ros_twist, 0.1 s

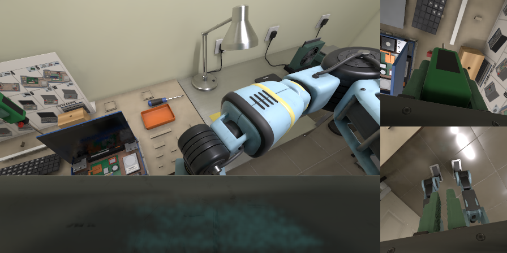R 228 -22 972, 1 0 -100, 0 -100 0, 11. L 417 562 1083, 0 -1 -100, 89 45 -1, 42. Base. Head 0 54. Camera 108 0 1416, 58 0 -81, 0 -100 0

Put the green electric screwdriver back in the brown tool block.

right_twist: {linear: {x: 0.000, y: 0.000, z: 0.000}, angular: {x: 0.00, y: 0.00, z: 0.00}}
right_gripper: {position: 0.011}
left_twist: {linear: {x: 0.238, y: -0.038, z: -0.001}, angular: {x: 0.01, y: 0.03, z: -0.08}}
left_gripper: {position: 0.032}
cmd_vel: {linear: {x: 0.000, y: 0.000}, angular: {z: 0.00}}
head: {pan: 0.00, tilt: 0.00}
